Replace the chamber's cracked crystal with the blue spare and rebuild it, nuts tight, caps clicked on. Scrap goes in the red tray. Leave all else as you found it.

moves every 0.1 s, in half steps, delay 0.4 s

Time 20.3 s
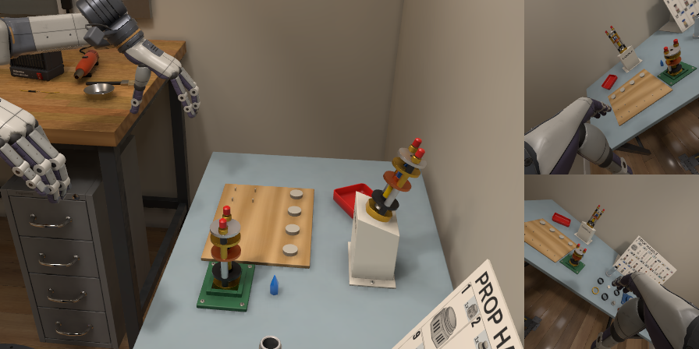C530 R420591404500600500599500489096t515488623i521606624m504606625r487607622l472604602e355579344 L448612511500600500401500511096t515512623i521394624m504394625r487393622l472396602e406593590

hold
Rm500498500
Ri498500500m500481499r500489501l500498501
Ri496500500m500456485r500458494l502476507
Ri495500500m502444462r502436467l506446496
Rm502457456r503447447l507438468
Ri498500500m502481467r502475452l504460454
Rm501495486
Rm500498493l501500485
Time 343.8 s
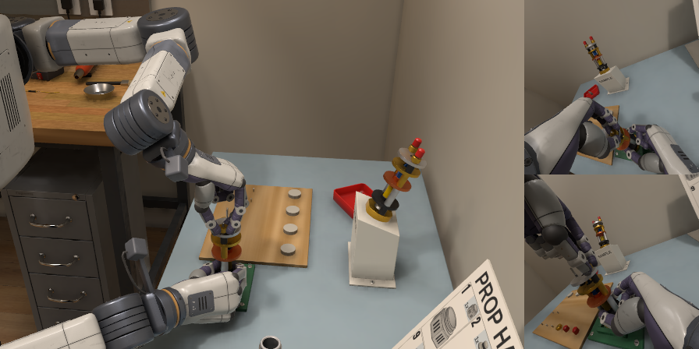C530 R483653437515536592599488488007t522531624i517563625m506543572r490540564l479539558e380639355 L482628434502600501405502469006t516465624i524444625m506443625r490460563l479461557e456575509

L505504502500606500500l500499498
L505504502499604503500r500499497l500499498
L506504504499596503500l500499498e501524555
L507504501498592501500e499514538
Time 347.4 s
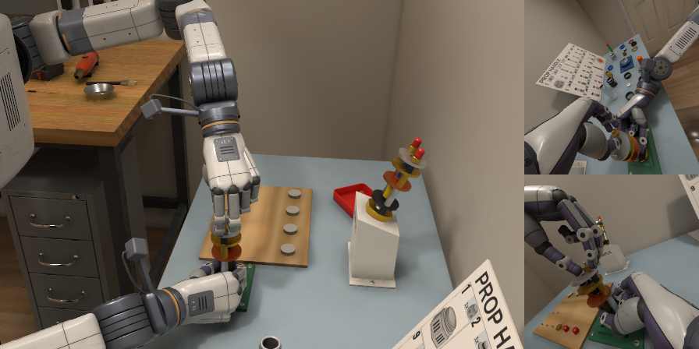C530 R483653437515536592599488488007t522531624i517563625m506543572r490540564l479539558e380639355 L482628434501600498460502592015t515468624i524437626m506438626r490460562l478461557e457565537

L504502495500392500500r500500502l500500501
L504502495500388500500
L504502495500388500500l500500501e493536398
L504504495501394502500e498576407
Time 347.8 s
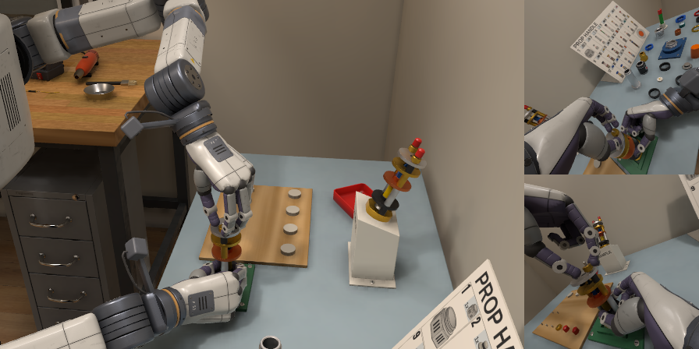C530 R483653437515536592599488488007t522531624i517563625m506543572r490540564l479539558e380638355 L482627434502600498414502551016t515468624i524437626m506438626r490460565l479461559e457564530

L504510498502406504500t500496500i500506499m500506499e494576418
L504510500504424503500
L502508499503444501500i500506500m500506500
L502506499501468502500t500501500i500504500m501500500
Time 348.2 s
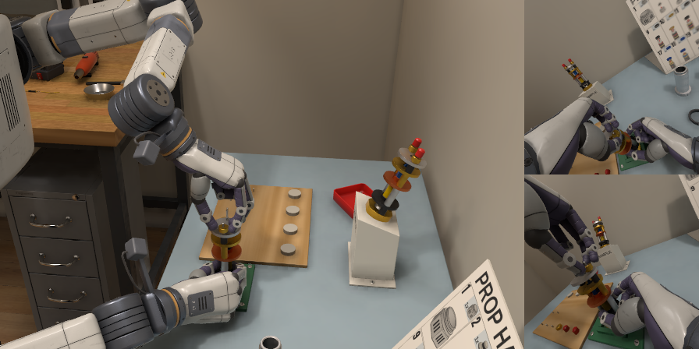C530 R483653437515536592599488488007t522531624i517563625m506543572r490540564l479539558e380639355 L482627434503600499402503480016t515468624i524437626m506438626r490460566l479461560e456569512

L502506499501490502500t500499500i499500500m500501500
L504506500501512502500t501495499i499502499m500503498r500500499l500500499
L502504499500530500500t501490497i499504498m499505498r500500497l501500497
L503504501500548500500t501488496i499506498m499506497
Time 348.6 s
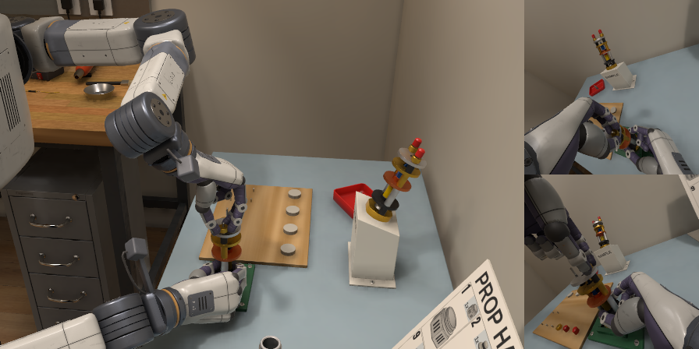C530 R483653437515536592599488488007t522531624i517563625m506543572r490540564l479539558e380638355 L482628434503600501417503444008t515466624i524443626m506442626r490460566l479461560e454575502

L503504501500566500500r500500497
L504504500501584502500i498507498m500506498r500500497l501500497e522506579
L505502502501596502500
L505502502499602503500r500500497
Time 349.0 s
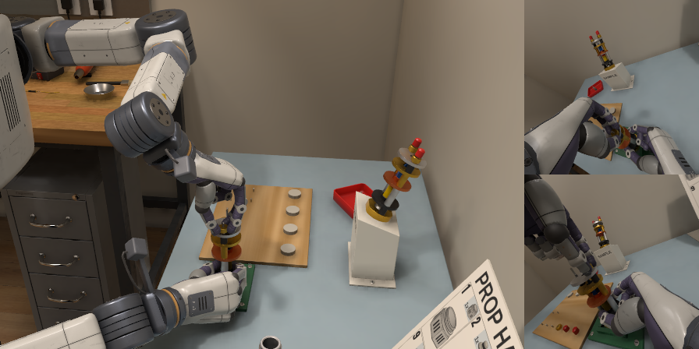C530 R483653437515536592599488488007t522531624i517563625m506543572r490540564l479539558e380639355 L482628434503600501410503457006t516464624i524443625m506443625r490460563l479461557e455575506

L504504503498602501500t500489497r500500497l500500498
L505504502498604501500l500500498
L505504502500604500500
L505504502501598502500r499499498l500499499
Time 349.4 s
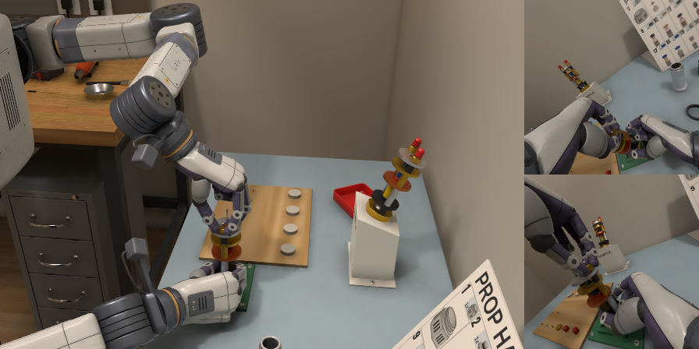C530 R483653437515536592599488488007t522531624i517563625m506543572r490540564l479539558e380638355 L482628434502600500402502519005t516464624i523443626m506444625r491460560l480461555e459577522

L504504500501594502500
L507504501499590503500
L507504501499590503500i499507497r500498499l500499499
L507504501499592503500
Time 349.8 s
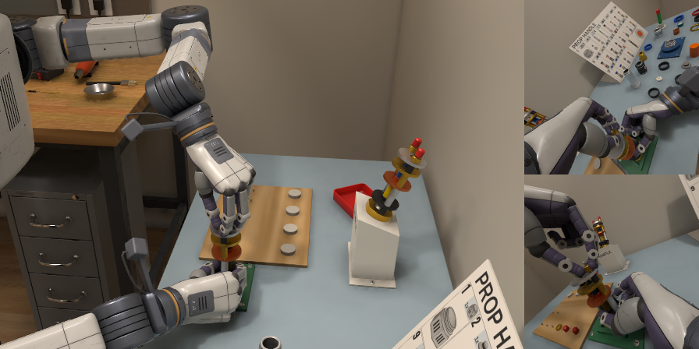C530 R483653437515536592599488488007t522531624i517563625m506543572r490540564l479539558e380638355 L482628434502600499437502578005t516464624i523443626m506444625r491460558l479461553e460582537

L506504499501594502500e501530453
L506504499501598502500e498518434
L506504499500602500500t499490496r499499499l500499499
L506504499498600501500
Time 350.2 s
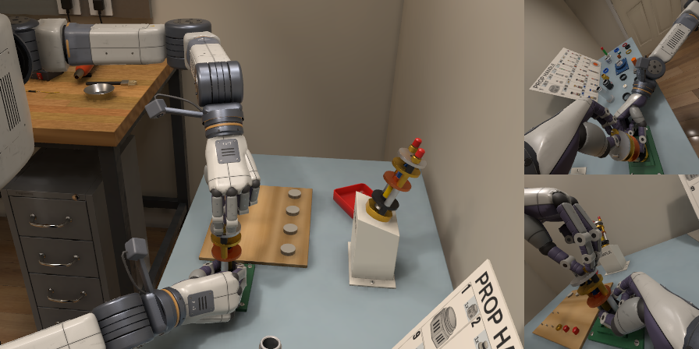C530 R483653437515536592599488488007t522531624i517563625m506543572r490540564l479539558e380638355 L482628434500600498495502600005t516463624i524443625m506444625r490459557l478459552e460589537

L504504498501590502500e483472396
L504502498501574502500e481458404
L506502499502556499500
L506502499500538500500
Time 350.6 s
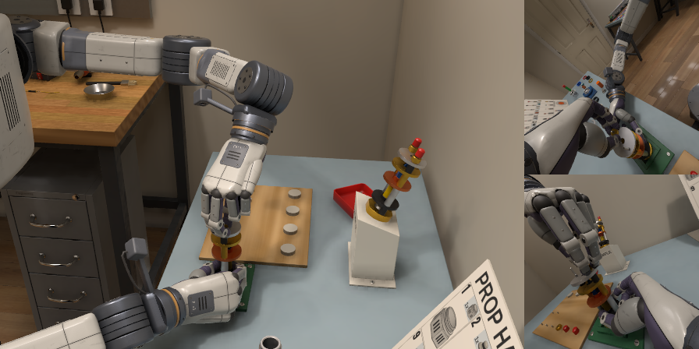C530 R483653437515536592599488488007t522531624i517563625m506543572r490540564l479539558e380638355 L483628434499600498559502581005t515463624i524443625m506444625r490458556l478458551e459592520

L504502500
L504502500500506500500
hold
hold
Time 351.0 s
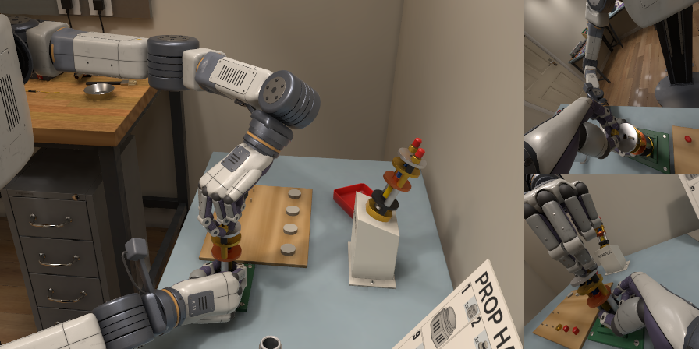C530 R483653437515536592599488488007t522531624i517563625m506543572r490540564l479539558e380638355 L483628434498600499585502552005t515464624i524444625m506444625r489457556l478458551e456587507

L504502500502498499500t500493498i499503499m500503498
L504502500500494500500t500499500i500501500m500501500
L504500500500480500500t500502500i500498500m500498500
L504500500500462500500t500504500i500496500m500496500
L504498500500440500500e525502588
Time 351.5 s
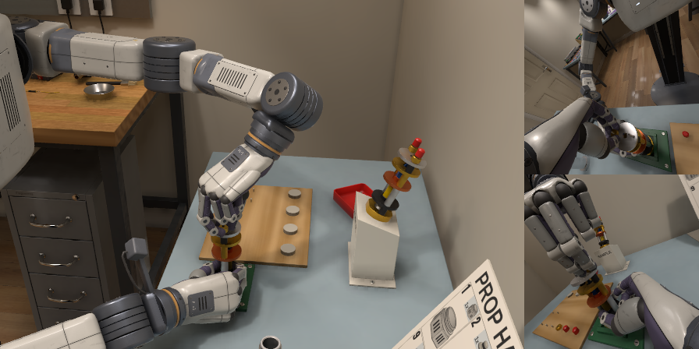C530 R483653437515536592599488488007t522531624i517563625m506543572r490540564l479539558e380638355 L483628434498600499588502548005t515464624i524444625m506444625r489457556l478458551e455586503

L504498500500420500500t500501500i500498500
L504500500498402501500
L502502499498396501500e508478608
L502502499498400501500m500498500r500501502l500501501e500450588
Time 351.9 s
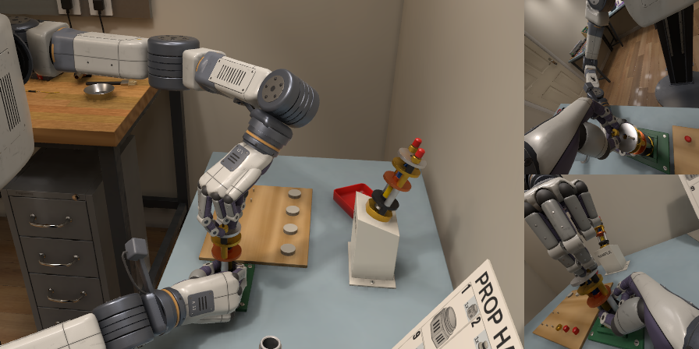C530 R483653437515536592599488488007t522531624i517563625m506543572r490540564l479539558e380638355 L483628434499600499581501559010t514466624i524441625m506441626r489457556l478458551e457587509

L502502499498406501500e493424562
L502502499498412501500m500499500
L502502499498418501500r500500502l501500501
L501502497498420501500i500499500l501500501
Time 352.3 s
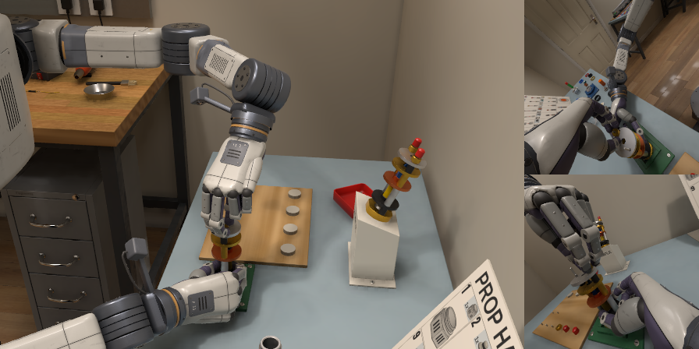C530 R483653437515536592599488488007t522531624i517563625m506543572r490540564l479539558e380638355 L483627434500600499524501597013t514467624i524439625m506439625r489457556l478458551e460582534

L501504497498420501500t500501500r500500502l501502503e491456482
L503502496501414502500r500500502l501501505e501500475
L504502495499408503500l500500504
L505502497500400500500r500500502l500500502
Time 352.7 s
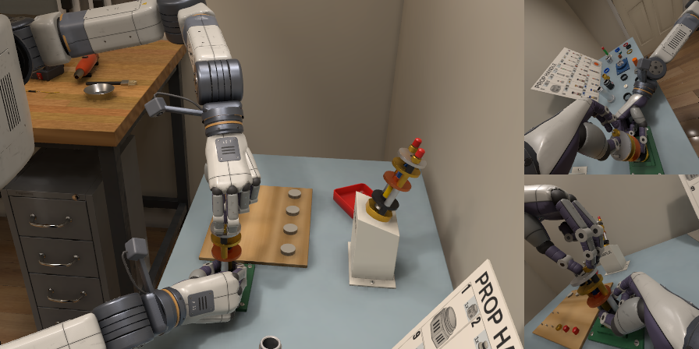C530 R483653437515536592599488488007t522531624i517563625m506543572r490540564l479539558e380638355 L482628434501600498466502594014t514467624i524439625m506438625r490458558l478459552e458566538

L504502495500394500500r500500502l500500502
L504502495500388500500
L504502495500386500500r500500502e493534398
L504504495503396501500r500500502l501500502e498576407
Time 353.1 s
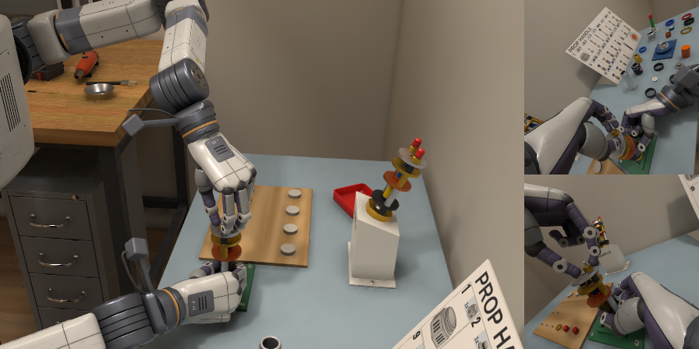C530 R483653437515536592599488488007t522531624i517563625m506543572r490540564l479539558e380638355 L482627434501600498419502559015t514468624i524438625m506438625r490458561l478460556e457565530

L504508498501406502500t501496500i500505500m500505500r500501504e494578418
L503510501501424502500
L502508499503444501500i500505500m500505500
L502508499503470501500t500502500i500505500m500501500
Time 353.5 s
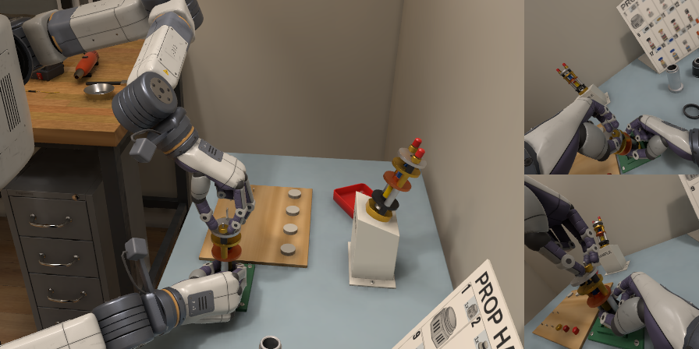C530 R483653437515536592599488488007t522531624i517563625m506543572r490540564l479539558e380638355 L482627434503600499401503488015t514468624i524438625m506438625r490459563l478460558e456570512

L504506498501490502500t500499500i500501500m500501499
L504506500501512502500t501494498i499503498m500504498r500500498l500500499
L504504500501530502500t501489497i498504498m500506498r500500497l500500497
L504504500501548502500t501492498m500505498l501500497
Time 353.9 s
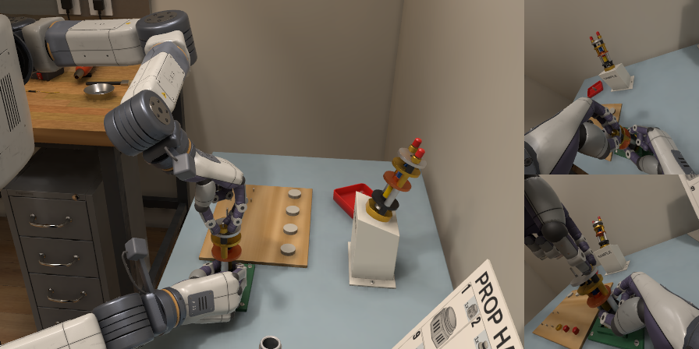C530 R483653437515536592599488488007t522531624i517563625m506543572r490540564l479539558e380638355 L482628434503600501417503444008t515466624i524443626m506442626r490460566l479461560e454577501

L503502501498564501500r500500497
L503504501498582501500t500493498r500500497l501499498e520490579
L503504501500598500500l501500498
L504504500501604502500r500500497l500500498e515496596
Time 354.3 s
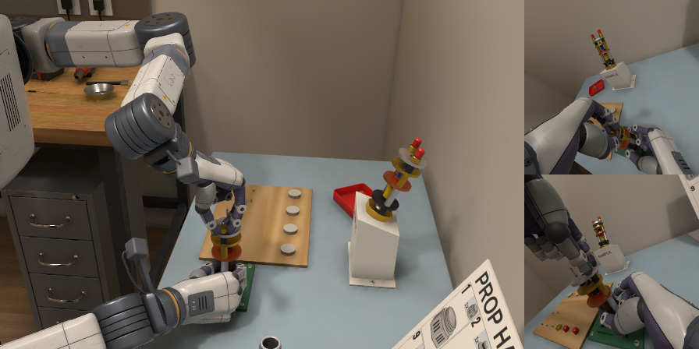C530 R483653437515536592599488488007t522531624i517563625m506543572r490540564l479539558e380638355 L482628434502600501412503453006t515464624i524443625m506443625r490460564l478461558e455576505

L504504500501604502500t499491497i499505498l500500498
L505502502499604503500t499490497i499506498m500504498r500499497l500500498
L505504502498604501500m500505498l500499498
L505504502498598501500r500499497l500499498e500518558
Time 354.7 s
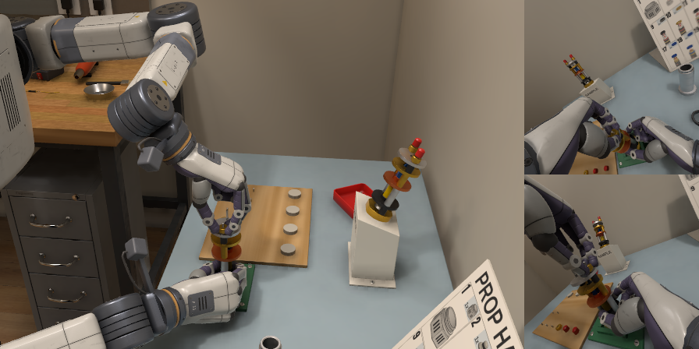C530 R483653437515536592599488488007t522531624i517563625m506543572r490540564l479539558e380638355 L482628434503600500401503510006t516464624i523443625m506443625r490460561l479460555e459575522

L507502501498592501500r500499498
L506502499499588503500l500499498
L507504501499588503500
L506504499500590500500r500499499
